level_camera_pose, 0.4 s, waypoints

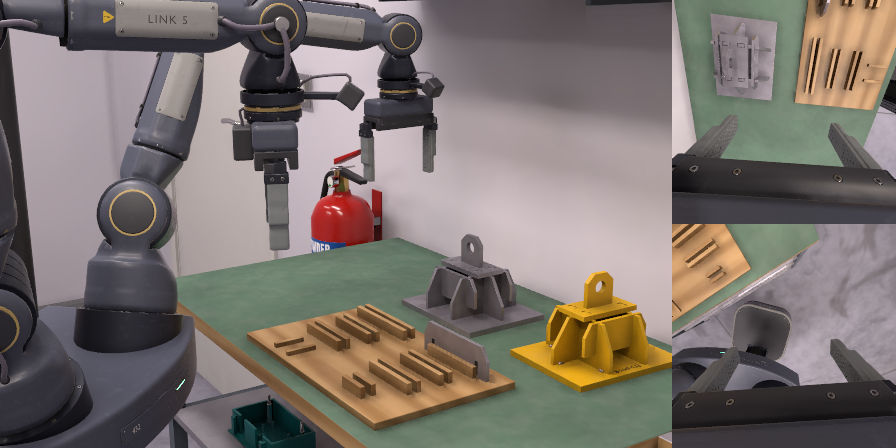R -72 268 1028, 0 100 0, 10 0 -99, 110. L 100 314 1561, 0 100 0, -86 0 -52, 110. Base. Camera 575, -1 25 97, 100 2 0
R482567507500600500510500401110 L525579640500600500414500448110 B500500500

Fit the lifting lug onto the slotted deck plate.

done
